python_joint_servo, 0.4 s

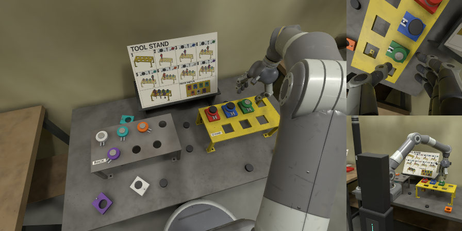R joints 24 44 -14 71 -9 77 -88, 628 -356 232, 3 2 -100, 90 44 3, 62, tips 0 -44 176, 30 41 178, 0 42 179, -30 41 178. Torso joints 755. Base. Camera 222 151 839, 52 -14 -84, -27 -96 0
arm.servo_j([0.425, 0.764, -0.250, 1.248, -0.158, 1.353, -1.541])
arm.gripper.move(0.062)
arm.move_thumb(0.000, -0.044, 0.176)
arm.move_index(0.030, 0.041, 0.178)
arm.move_middle(0.000, 0.042, 0.179)
arm.move_ring(-0.030, 0.041, 0.178)
torso.move(0.755)
base.move(0.000, 0.000, 0.000)

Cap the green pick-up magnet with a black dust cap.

arm.servo_j([0.389, 0.816, -0.311, 1.166, -0.123, 1.397, -1.282])
